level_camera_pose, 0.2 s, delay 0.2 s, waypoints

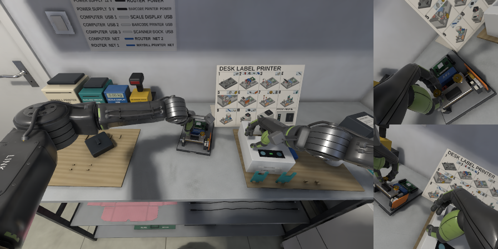R 229 410 357, -26 94 23, -8 -26 96, 29, tips 15 25 125, 23 69 125, 6 69 125, -10 40 66, -22 39 59. L 8 471 454, 0 100 2, -26 2 -96, 12, tips 16 -35 124, 23 -61 125, 6 -62 125, -9 -40 62, -21 -39 57. Base. Head 0 43. Camera 1381, 0 69 72, 100 0 0
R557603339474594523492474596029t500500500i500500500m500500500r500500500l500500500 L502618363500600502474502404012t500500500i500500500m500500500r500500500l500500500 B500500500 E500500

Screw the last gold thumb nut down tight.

Rm499499500r500500499 L502618364502600501422502437000t500489496i499505499m500506498r500500496l500499497 B500499500
